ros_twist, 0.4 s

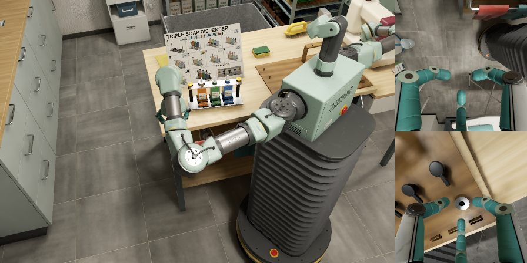R 144 -687 51, 0 0 -100, -100 2 0, 51, tips 0 -33 147, 29 16 147, -29 17 146. L 321 458 315, 0 0 -100, 0 -100 0, 44, tips 0 30 132, 26 -15 133, -26 -15 133. Base. Camera -389 962 1231, 51 -44 -74, -69 -73 -4

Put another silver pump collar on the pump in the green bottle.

right_twist: {linear: {x: -0.006, y: -0.001, z: -0.056}, angular: {x: 0.00, y: 0.00, z: 0.00}}
right_gripper: {position: 0.050}
right_thumb: {thumb_x: 0.000, thumb_y: 0.000, thumb_z: 0.000}
right_index: {index_x: 0.000, index_y: 0.000, index_z: 0.000}
right_middle: {middle_x: 0.000, middle_y: 0.000, middle_z: 0.000}
left_twist: {linear: {x: 0.000, y: 0.000, z: 0.000}, angular: {x: 0.00, y: 0.00, z: 0.00}}
left_gripper: {position: 0.044}
left_thumb: {thumb_x: 0.000, thumb_y: 0.000, thumb_z: 0.000}
left_index: {index_x: 0.000, index_y: 0.000, index_z: 0.000}
left_middle: {middle_x: 0.000, middle_y: 0.000, middle_z: 0.000}
cmd_vel: {linear: {x: 0.000, y: 0.000}, angular: {z: 0.000}}
